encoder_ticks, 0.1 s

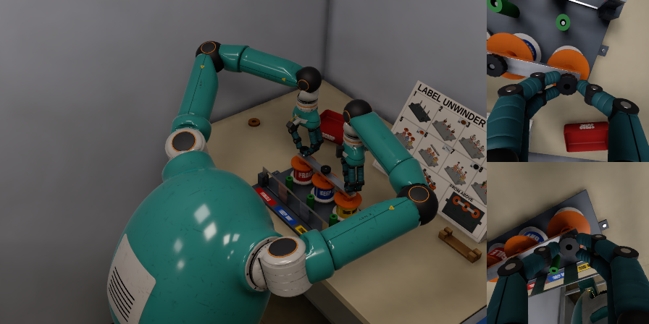R joints 119 39 -65 95 100 -100 -166, 459 14 985, 1 1 -100, -34 -94 -1, 20, tips 0 -19 145, 12 18 146, -12 17 146. L joints 131 80 -89 115 -68 88 165, 448 213 985, -1 0 -100, -24 97 1, 20, tips 0 20 145, 12 -17 146, -12 -18 146. Torso joints 397. Base. Camera -437 -959 2104, 39 68 -63, 86 -51 -2
3407,2492,1308,3130,3184,910,162,20,0,-19,145,12,18,146,-12,17,146,3534,2954,1033,3353,1269,3044,3928,20,0,20,145,12,-17,146,-12,-18,146,397,0,0,2048

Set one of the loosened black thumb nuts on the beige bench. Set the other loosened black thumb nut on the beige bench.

3407,2494,1308,3132,3186,907,166,4,0,1,136,12,3,140,-12,3,140,3535,2953,1033,3353,1269,3044,3929,5,0,1,137,12,-5,141,-12,-3,141,397,0,0,2048
